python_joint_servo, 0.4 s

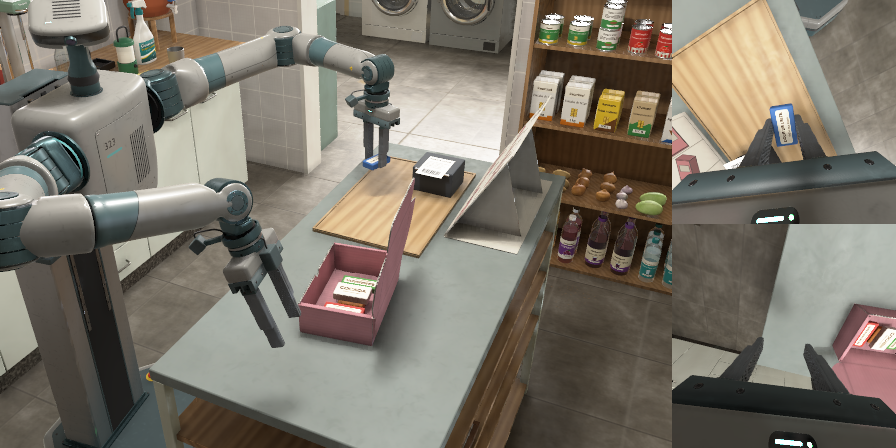R joints 121 54 -119 114 -93 68 -122, 629 -312 181, 35 0 -94, -2 100 0, 75. L joints 98 68 -97 97 -87 90 -89, 574 491 118, 0 0 -100, -89 46 0, 39. Torso joints 714. Base. Camera 1033 -1204 992, -28 81 -52, 95 31 -1
right.servo_j([2.107, 0.935, -2.081, 1.993, -1.623, 1.190, -2.124])
right.gripper.move(0.075)
left.servo_j([1.717, 1.187, -1.688, 1.691, -1.515, 1.578, -1.548])
left.gripper.move(0.039)
torso.move(0.714)
base.move(0.000, 0.000, 0.000)

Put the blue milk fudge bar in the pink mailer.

left.servo_j([1.726, 1.175, -1.682, 1.690, -1.507, 1.594, -1.553])
left.gripper.move(0.029)
